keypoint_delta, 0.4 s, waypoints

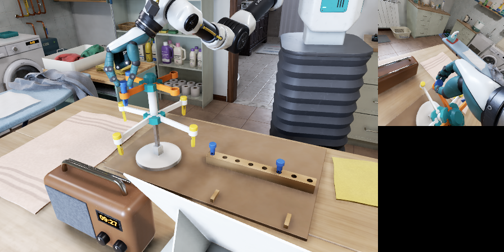R -179 249 691, -7 97 -24, -100 -7 1, 14, tips 15 31 125, 24 60 126, 6 62 125, -10 43 56, -22 42 51. Base. Camera 553, -2 49 87, 100 4 0

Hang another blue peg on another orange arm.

R502500501486499501514501501t501514496i498491497m500494497r500499500l500500500 B500500500
